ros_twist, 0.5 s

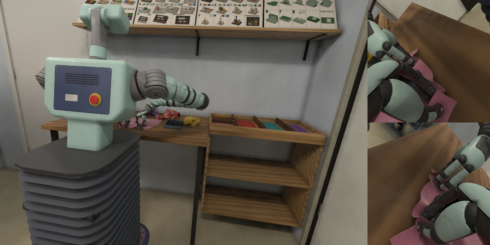R 397 -52 812, 0 0 -100, 4 100 0, 0, tips 13 36 103, 17 47 104, 3 47 103. L 387 64 812, 0 0 -100, -3 100 0, 14, tips 14 -29 102, 17 -54 104, 3 -57 104. Base. Camera -650 -471 1158, 95 13 -27, 15 -99 6

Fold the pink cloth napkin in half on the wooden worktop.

right_twist: {linear: {x: 0.000, y: 0.000, z: 0.000}, angular: {x: 0.00, y: 0.00, z: 0.00}}
right_gripper: {position: 0.000}
right_thumb: {thumb_x: 0.000, thumb_y: 0.000, thumb_z: 0.000}
right_index: {index_x: 0.000, index_y: 0.000, index_z: 0.000}
right_middle: {middle_x: 0.000, middle_y: 0.000, middle_z: 0.000}
left_twist: {linear: {x: 0.000, y: 0.000, z: -0.006}, angular: {x: 0.00, y: 0.00, z: 0.00}}
left_gripper: {position: 0.009}
left_thumb: {thumb_x: -0.003, thumb_y: 0.020, thumb_z: 0.009}
left_index: {index_x: 0.001, index_y: -0.006, index_z: 0.003}
left_middle: {middle_x: 0.000, middle_y: 0.003, middle_z: 0.001}
cmd_vel: {linear: {x: 0.000, y: 0.000}, angular: {z: 0.000}}
